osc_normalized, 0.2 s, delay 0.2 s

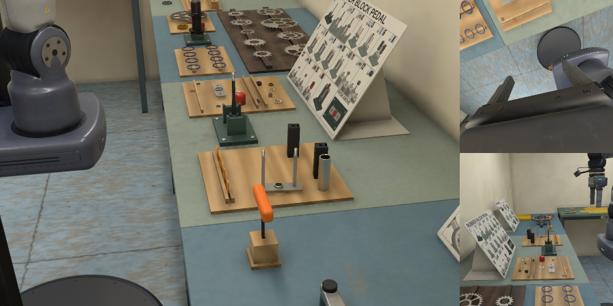R 269 227 1166, 0 0 -100, -3 -100 0, 102. Base. Camera 295 -1205 1456, 13 87 -47, 99 -15 -2

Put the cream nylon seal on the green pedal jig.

[0.164, -0.033, -0.133, 0.010, -0.003, -0.045, -0.64, 0.000, 0.000, 0.000]
